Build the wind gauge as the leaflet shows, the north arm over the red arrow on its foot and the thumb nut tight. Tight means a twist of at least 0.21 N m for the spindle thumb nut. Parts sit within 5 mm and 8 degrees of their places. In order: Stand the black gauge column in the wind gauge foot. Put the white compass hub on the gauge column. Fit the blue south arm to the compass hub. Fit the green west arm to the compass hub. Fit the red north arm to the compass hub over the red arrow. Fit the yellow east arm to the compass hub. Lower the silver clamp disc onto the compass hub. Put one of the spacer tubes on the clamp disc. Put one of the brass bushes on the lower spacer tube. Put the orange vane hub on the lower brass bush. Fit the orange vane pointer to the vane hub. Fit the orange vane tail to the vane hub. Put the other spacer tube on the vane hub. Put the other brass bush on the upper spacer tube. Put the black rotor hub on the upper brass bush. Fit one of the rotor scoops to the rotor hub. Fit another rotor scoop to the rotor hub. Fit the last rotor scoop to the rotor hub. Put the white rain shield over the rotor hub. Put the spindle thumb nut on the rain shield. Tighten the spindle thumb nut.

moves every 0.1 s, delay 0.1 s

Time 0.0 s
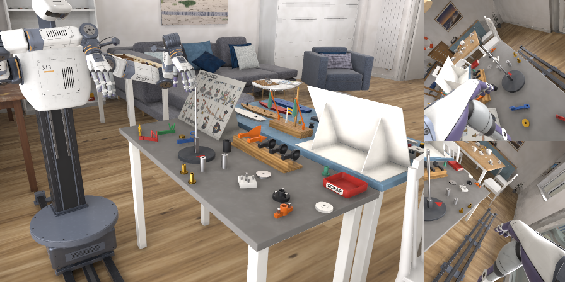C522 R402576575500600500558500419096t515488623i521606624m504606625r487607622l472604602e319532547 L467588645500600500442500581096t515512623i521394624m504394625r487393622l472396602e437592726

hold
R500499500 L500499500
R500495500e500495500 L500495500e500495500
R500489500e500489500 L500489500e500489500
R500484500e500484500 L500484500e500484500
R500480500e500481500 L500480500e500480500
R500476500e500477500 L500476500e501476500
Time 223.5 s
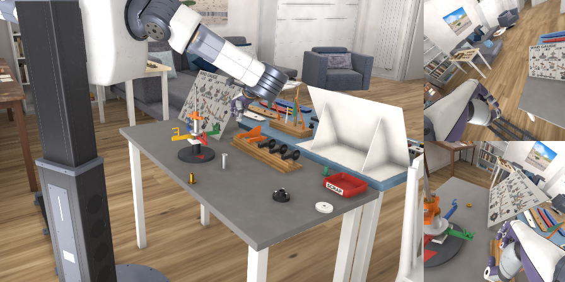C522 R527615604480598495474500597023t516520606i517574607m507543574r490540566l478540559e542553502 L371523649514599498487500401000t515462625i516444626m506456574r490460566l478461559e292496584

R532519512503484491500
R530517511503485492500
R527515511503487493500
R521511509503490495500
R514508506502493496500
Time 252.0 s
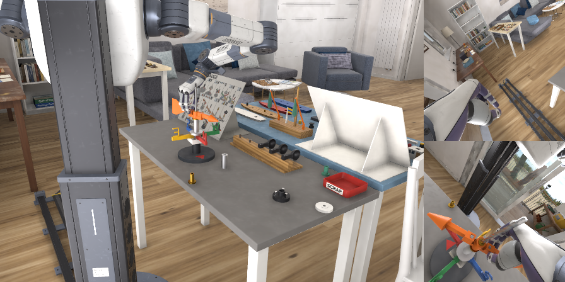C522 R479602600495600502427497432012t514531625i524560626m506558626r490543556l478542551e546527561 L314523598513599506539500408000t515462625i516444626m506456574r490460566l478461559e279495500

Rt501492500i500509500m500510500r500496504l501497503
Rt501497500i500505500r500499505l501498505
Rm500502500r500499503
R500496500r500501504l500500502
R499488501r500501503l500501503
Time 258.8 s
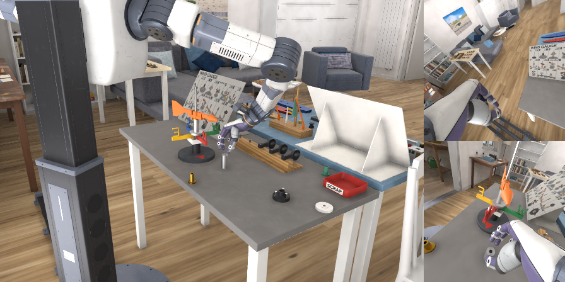C522 R515631565469593479445500584029t515525624i524569626m506569625r490540566l479539560e550536494 L371523650514599498487500401000t515462625i516444626m506456574r490460566l478461559e292495584

hold
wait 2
Rt500499500i500502500m500499500
Rt500491502i499511502m499492496
Rt500478502i497524502m499479478
Rt500469499i495529499m499478463
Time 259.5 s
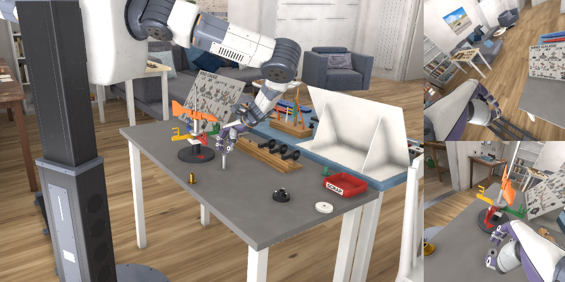C522 R514632565469593479446500584031t515523625i524572627m506566624r490540566l479539560e550536493 L371523650514599498487500401000t515462625i516444626m506456574r490460566l478461559e292495584

Rt500472496i492524495m499487460
Rt500483497i494514496m501495473
hold
Rm501499495
Ri499502499
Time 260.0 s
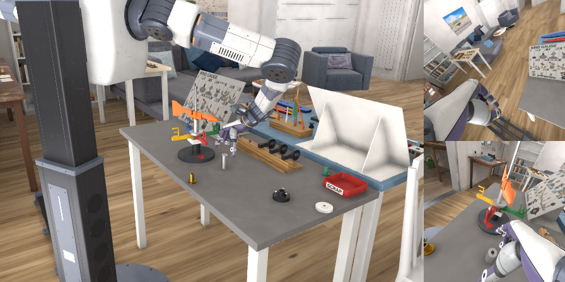C522 R514632565469593479446500584071t515488623i516604625m506544577r490540566l479539560e550536493 L371523650514599498487500401000t515462625i516444626m506456574r490460566l478461559e292495584

R500504501t500511501i499488501
R501512502t500516500
R501518502t500515498i500488499
R501521502t500511492i500489489
R502520501t501512485i501487482
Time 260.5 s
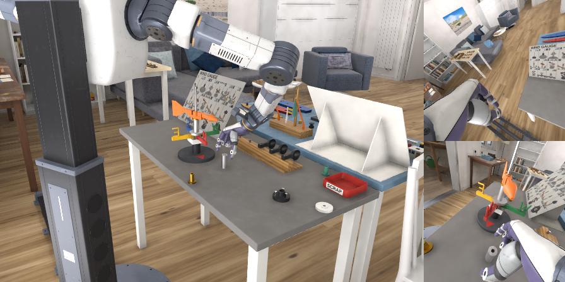C522 R515636566468593479446500584049t515503623i515591625m506544575r490540566l479539560e549539495 L371523650514599498487500401000t515462625i516444626m506456574r490460566l478461559e292495584

R501517499t501510486i501490485
R501512499t501508493i501495496e498505505
Rt500506496i501496498m500500499r500500499l500500499
Rt500502498i500497499r500501500
Rt500501498i500499498
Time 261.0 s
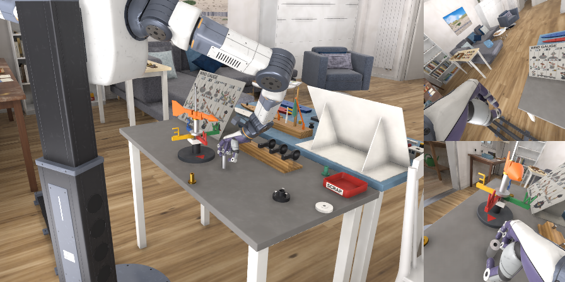C522 R515643566468593479446500584027t516518608i516576610m506544574r490540566l479539560e547543498 L371523650514599498487500401000t515462625i516444626m506456574r490460566l478461559e292495584

Ri500498499
Rt501503500i501495500m500500501l500500501
Rt501504500
Ri500495500r500499500
Ri500495500
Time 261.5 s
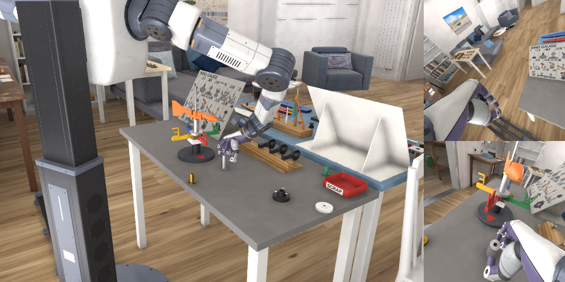C522 R515643566469593479446500584020t517522607i517570608m506544575r490541566l479539560e547543498 L371523650514599498487500401000t515462625i516444626m506456574r490460566l478461559e292495584

Rt500503500i501495500
Rt500503500i501495500
Rt500504500i500495500
Rt500504500i500495500
Rt500504500i500495500
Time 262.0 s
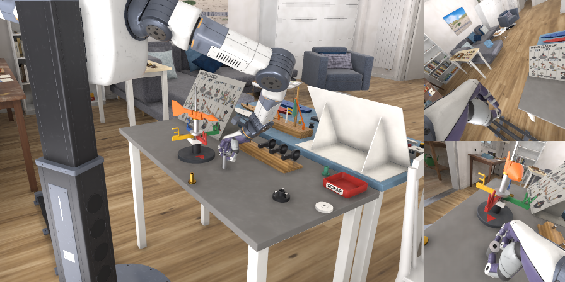C522 R515643566469593479446500584012t517526607i518563608m506544575r490540566l479539560e547543498 L371523650514599498487500401000t515462625i516444626m506456574r490460566l478461559e292495584

Rt500500499i500499499
Rt500503498i501496497m500500498r500501498l500500498
Rt501506497i502493496m500500497r500500497l501500497
Rt501507497m500500497r500500497
Rt500507497i501491496m500500497r500500497l501501497
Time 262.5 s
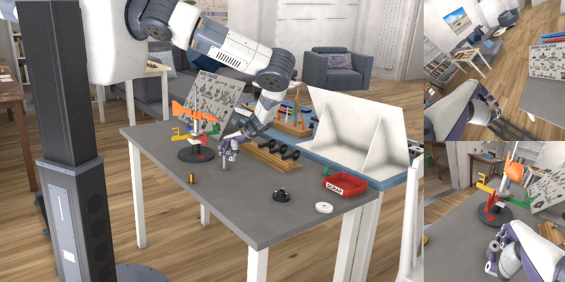C522 R515643566469593479446500584009t518529606i518562608m506544572r490540564l479539558e547543498 L371523650514599498487500401000t515462625i516444626m506456574r490460566l478461559e292495584

Rm500500497r500500497
Ri501490495m500500497r500500497l500500498
Rm500500497r500500497l500500498
hold
R500495500m500500497r500501497l500501498
R500487500
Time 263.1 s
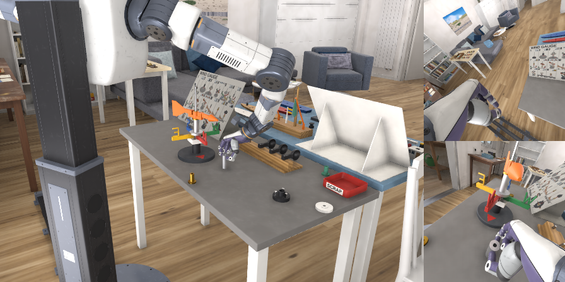C522 R515643566469593479446500584008t519529607i518562608m506544567r490540559l479540554e547543498 L371523650514599498487500401000t515462625i516444626m506456574r490460566l478461559e292495584

R501481500m500500497l500501498
R501479500r499501499
R500485500
R500493500m500501499r500501499l500501499
R500498500
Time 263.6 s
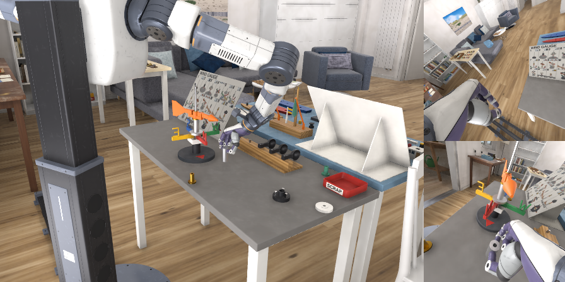C522 R515635566469593480446500584008t519530607i518562608m507544564r490541557l478541552e549538495 L371523650514599498487500401000t515462625i516444626m506456574r490460566l478461559e292495584

hold
Rt498505497r499501499
R501499501
R505491505
R511484513
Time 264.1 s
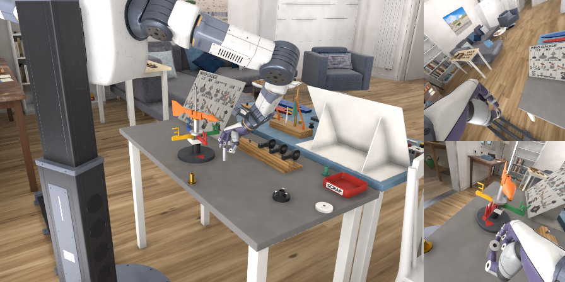C522 R515634566469593479446500584009t518530607i518562608m506545563r490542556l478542551e549538495 L371523650514599498487500401000t515462625i516444626m506456574r490460566l478461559e292495584

R521483526500499500500
R527486537e500501528
R519478539500498501500e501497530
R507466536500496500500
R493457527500495500500
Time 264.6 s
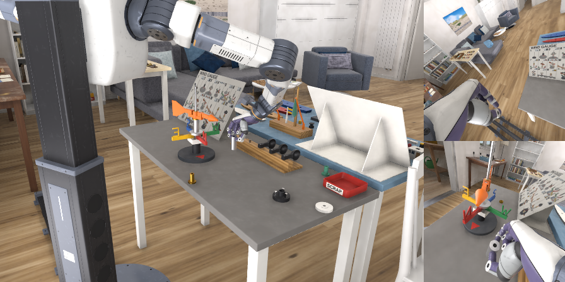C522 R525626579468593479445500583009t518530607i518562609m506545563r489543556l478542551e550537504 L371523650514599498487500401000t515462625i516444626m506456574r490460566l478461559e292495584

R484453520500495500500
R480450517500495500500
R480449519500496500500e504479511
R481450520500496500500e503479514
R480451520500495500500e502480515
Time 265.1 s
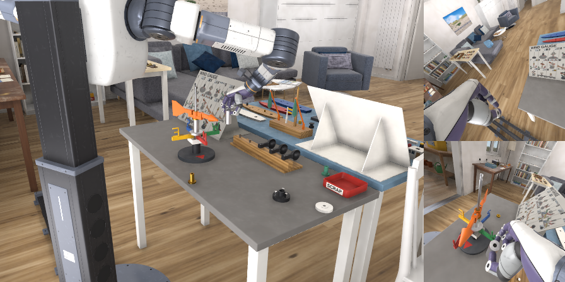C522 R518602591470593477438500578009t518530607i518562609m506545563r489543556l478542551e552528509 L371523649514599498487500401000t515462625i516444626m506456574r490460566l478461559e292495584

R480451518499495500500
R481448518500495500500
R482448518500495500500
R481449518500495500500
R478452516500495501500e497480520
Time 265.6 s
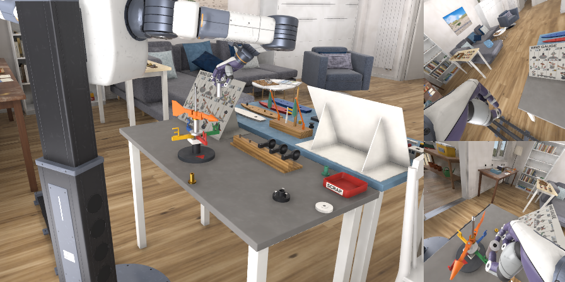C522 R508576600473593474431500573009t518530607i518562609m506545563r489543556l478542551e552519518 L371523650514599498487500401000t515462625i516444626m506456574r490460566l478461559e292495584

R475455511500495501500
R468465497500496500500
R463477482
R465495475501499501500
R471508475
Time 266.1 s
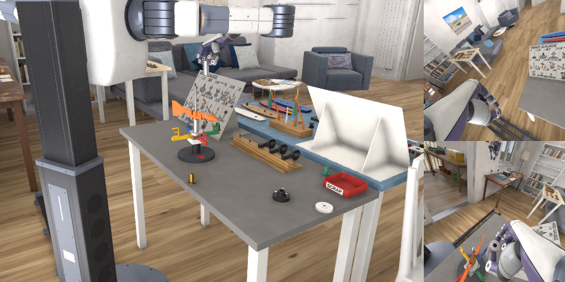C522 R494556602475593472426501568009t518530607i518562609m506545563r489543556l478542551e551511523 L371523650514599498487500401000t515462625i516444626m506456574r490460566l478461559e292496584

R483518484
R493519494e500505498
R499512500e500501500
hold
R500500500
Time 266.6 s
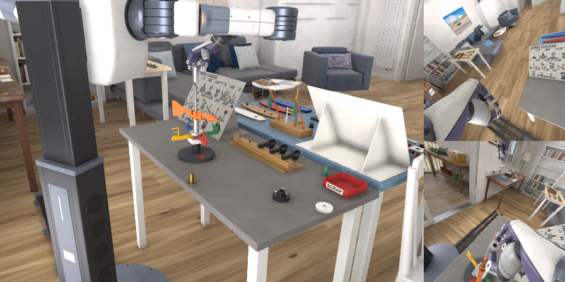C522 R486563595474593473426499567009t518530607i518562609m506545563r489543556l478542551e552513520 L371523650514599498487500401000t515462625i516444626m506456574r490460566l478461559e292495584

hold
hold
hold
hold
R500502500
R500504499
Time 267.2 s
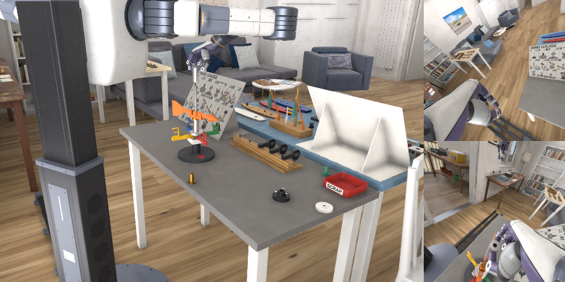C522 R486563595474593473426499567009t518530607i518562609m506545563r489543556l478542551e552513520 L371523650514599498487500401000t515462625i516444626m506456574r490460566l478461559e292495584

R500505499t498505498i502489494
R501506499
R501507500
R500508500
R499506500
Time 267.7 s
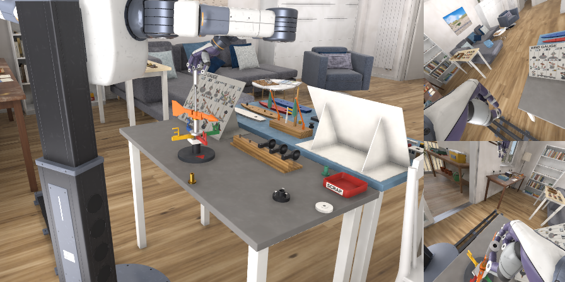C522 R486565595474593473426499567009t517529607i518562608m506545563r489543556l478542551e552514519 L371523650514599498487500401000t515462625i516444626m506456574r490460566l478461559e292495584

hold
R500500500
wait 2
R501513500
R502527500
R502538499
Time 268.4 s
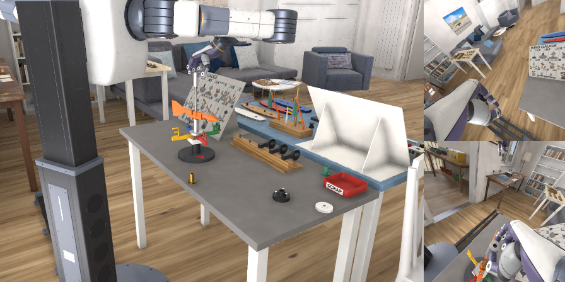C522 R486568595474593473426499567009t517529607i518562608m506545563r489543556l478542551e552516520 L371523650514599498487500401000t515462625i516444626m506456574r490460566l478461559e292495584

R502539500e498514501
R502541499e497514503
R502538499
R502530499
R502520499
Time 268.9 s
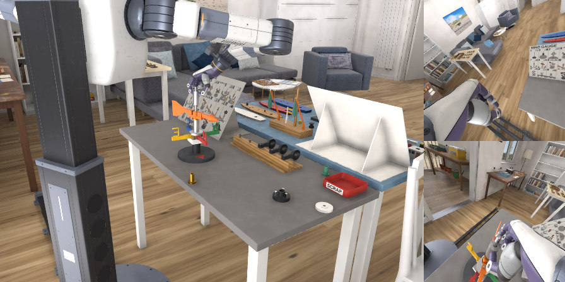C522 R486588595474593473426499567009t516530607i518562608m506545563r489543556l478542551e550524521 L371523650514599498487500401000t515462625i516444626m506456574r490460566l478461559e292495584

R502511499
hold
hold
Rt500504498i502492495
Rt500501500i501497499
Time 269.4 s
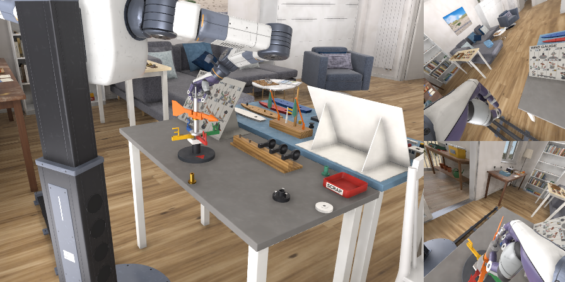C522 R486593595474593473426499567009t516530607i518562608m506545563r489543556l478542551e550527522 L371523650514599498487500401000t515462625i516444626m506456574r490460566l478461559e292495584

Rt500499500i500501500
Rt499496501i499503500
Rt499494501i499505500
Rt499490500i498511499m500499505r500500503l501498503
Rt500494500i499510499m500500506r500499503l501497504
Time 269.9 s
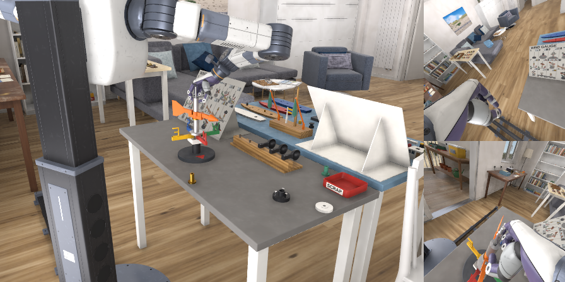C522 R486593594474593473426499567016t516525608i517567609m506545563r490543556l478542551e550527521 L371523650514599498487500401000t515462625i516444626m506456574r490460566l478461559e292495584

Rt500497499i499505499m500500506r500498507l500499504
R500498501m500500506r500499503l500499502
R501489502i500498500m500499505r500500502l500500502
R503479505r500500502
R512478514l501500502
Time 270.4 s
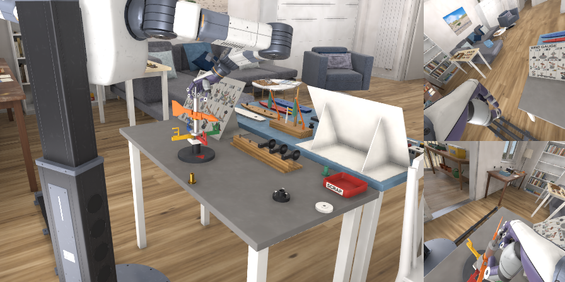C522 R487590595474593473426499567024t516520607i516574608m506543573r490541562l478540556e550526521 L371523650514599498487500401000t515462625i516444626m506456574r490460566l478461559e292495584

R519484522t501500500r500500502
R519491523r500500502l500500502e497495513
R514495517r500500502l500500502
R508498509
hold
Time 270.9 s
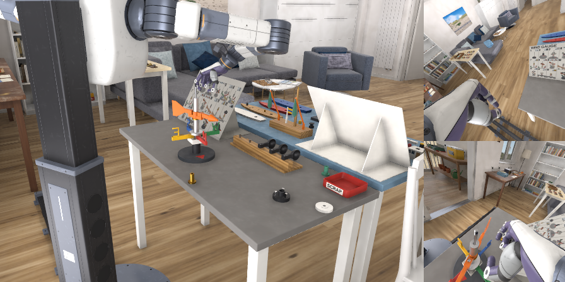C522 R494584604474593473426499567023t517520607i516573608m506543574r490541565l478540559e549523526 L371523650514599498487500401000t515462625i516444626m506456574r490460566l478461559e292495584

hold
Rr500499501
hold
R507500495500499500500t500502500i500499500
R517499486500497500500t500505499i501496499m500500499r500500498l501500499
R525499473500495500500t500502500i500499500m500500501r500501500l501500500
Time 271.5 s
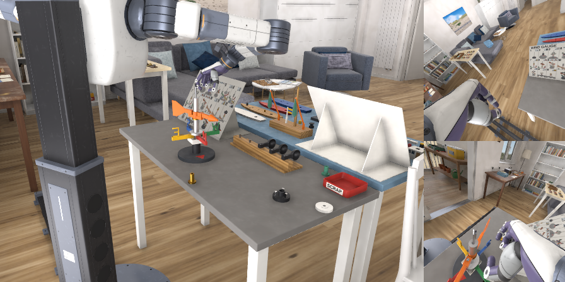C522 R495584603474593473426499567023t517520607i516573608m506543574r490540566l478540559e549523526 L371523650514599498487500401000t515462625i516444626m506456574r490460566l478461559e292495584

R530499462500493500500t500504499i501496499m500500499r500501499l500500499
R528500453500491500500t500499500i500499500m500500501r500500501l500499501e509492462
R522500447500490500500t500502499i500496499m500500499r500500499l500500499
R512500444499489500500t500499500i500499500m500500501r500500501l500500501
R503500444499488499500t500503499i500497499m500500499r500500499l500500499
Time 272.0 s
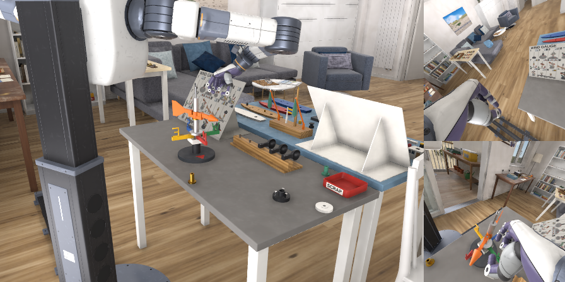C522 R509584583478593471418499557017t517524606i517569607m506543574r490540566l479539559e553521509 L371523650514599498487500401000t515462625i516444626m506456574r490460566l478461559e292495584

R496502444499487499500t500500501i500502501m500500501r500500501l500500501
R491505444499487500500
R487513447499488500500
R484522451499490500500t500499500
R482532459499491500500l501500500e497503486
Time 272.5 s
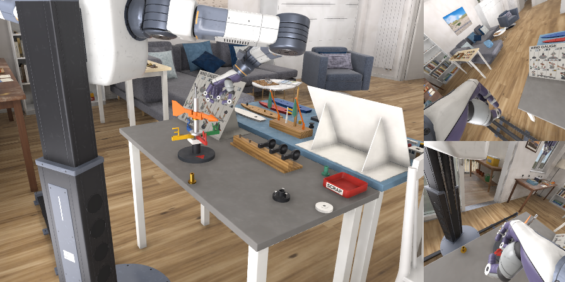C522 R507586555486593466408500538016t517525607i517570607m506543574r490540566l478539559e553519489 L371523650514599498487500401000t515462625i516444626m506456574r490460566l478461559e292495584

R480541468499493500500e498508497
R479548478500495500500e499513506
R479552485500496500500e499519514
R479553489500497500500
R479553490500497500500
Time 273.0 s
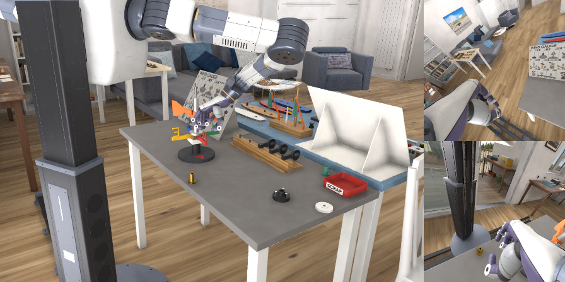C522 R497608539490593464404500527017t517524606i517570608m506543574r490540566l479539560e552524488 L371523650514599498487500401000t515462625i516444626m506456574r490460566l478461559e292495584

R479553490500497500500
R480550490501497500500
R483542491501498500500
R488530493e495515511
R494517496501499499500
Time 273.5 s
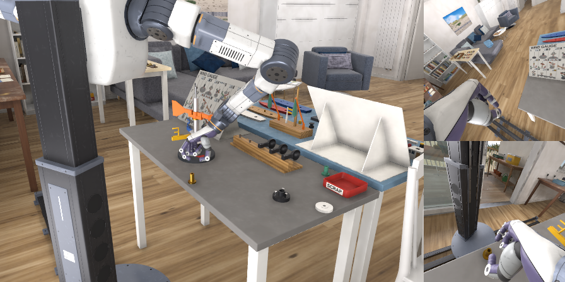C522 R487633534492593463402500522017t517524606i517570608m506543574r490540566l479539560e549538497 L371523650514599498487500401000t515462625i516444626m506456574r490460566l478461559e292495584

R498507498
R499501499500500500500
hold
hold
hold
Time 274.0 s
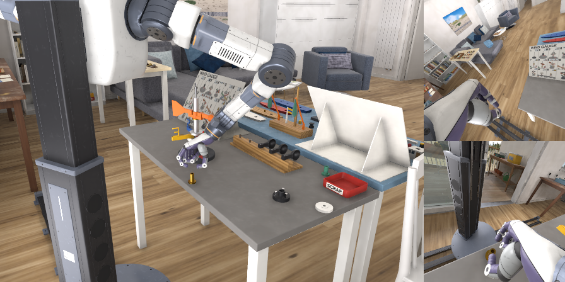C522 R485638533492593463402500521017t517524606i517570608m506543574r490540566l479539560e548540499 L371523650514599498487500401000t515462625i516444626m506456574r490460566l478461559e292495584

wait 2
R500513502
R499525503
R499527503
R500520502
R500511501
hold
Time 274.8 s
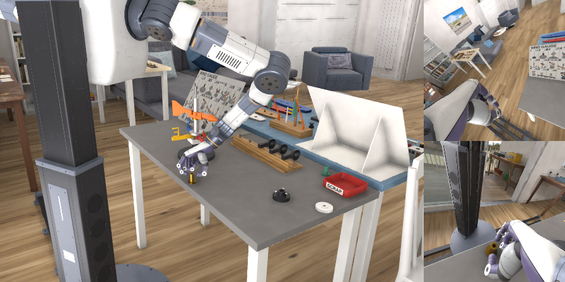C522 R485647534492593463402500521017t517524606i517570608m506543574r490540566l479539560e546546502 L371523650514599498487500401000t515462625i516444626m506456574r490460566l478461559e292495584

hold
hold
hold
Rt501505500i500495500
hold
Ri500495500
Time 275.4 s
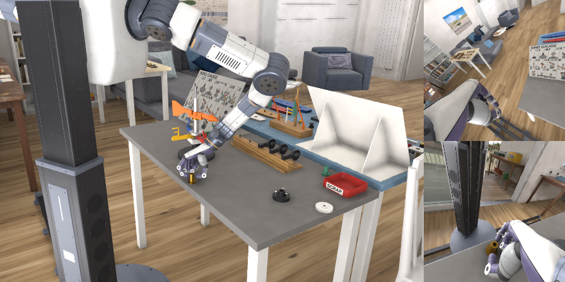C522 R485648534492593463402500521014t517527606i517567608m506543574r490540566l479539560e545547503 L371523650514599498487500401000t515462625i516444626m506456574r490460566l478461559e292495584

Ri501495500
Rt500501500i501495500
Rt500502500i501495500
Rt500503500i500495500
Rt500504500i500495500
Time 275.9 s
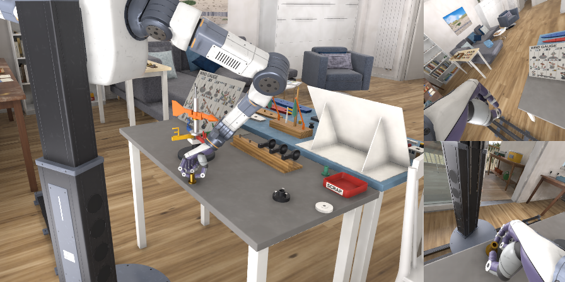C522 R485648534492593463402500521006t518531606i518560608m507543574r490540566l479539560e545547503 L371523650514599498487500401000t515462625i516444626m506456574r490460566l478461559e292495584

Rt500502500i499500500
Rt500501499i500498499m500500499r500500499
Rt500503498i501496497m500500497r500500497l500500498
Rt501506497i502493496
Rm500500497r500500497l501500497
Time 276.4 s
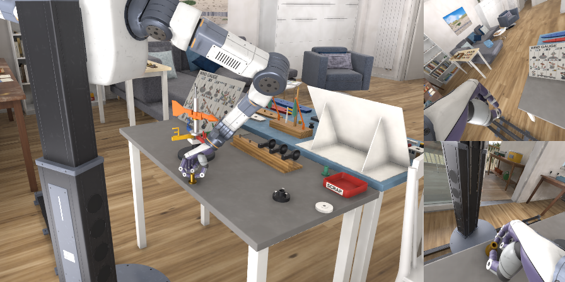C522 R485648534492593463402500521003t518533606i518558608m507543572r490540565l479539558e545547503 L371523650514599498487500401000t515462625i516444626m506456574r490460566l478461559e292495584

Rt500507497i501492496m500500497r500500497
Ri501491496m500500497r500500497l501501498
Rm500500497r500500497l500500498
Rt501507496m500500497r500500497l500500498
R500499500m500500497l500500498
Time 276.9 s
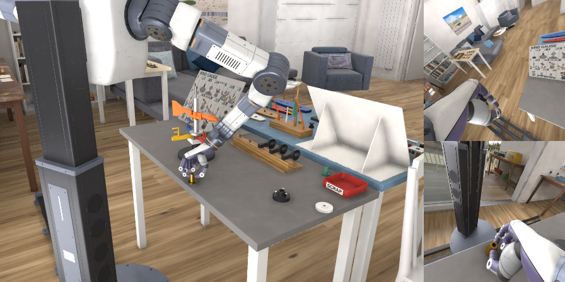C522 R485648534492593463402500521003t517533607i519558608m507543568r490540560l479540555e545547503 L371523650514599498487500401000t515462625i516444626m506456574r490460566l478461559e292495584

R500491499m500500497r500501497l500501498
R500482499m500500497l500501498
R500478499
R499481500
R500488500m500501499r500501499l500501499
